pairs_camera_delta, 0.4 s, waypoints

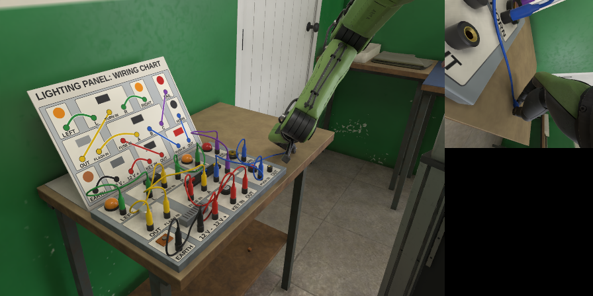R 208 4 1056, 51 43 75, -66 -36 66, 0, tips 15 38 124, 15 60 126, 7 44 64, -10 43 56. Camera 1332, 1 -88 -47

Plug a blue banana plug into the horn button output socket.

position x=-2 y=-12 z=-9 rotation rx=+1.2 ry=-0.7 rz=-1.2 thumb thumb_x=+2 thumb_y=+13 thumb_z=-5 index index_x=+3 index_y=-17 index_z=-6 middle middle_x=+0 middle_y=+1 middle_z=-1 ring ring_x=+0 ring_y=+1 ring_z=-1
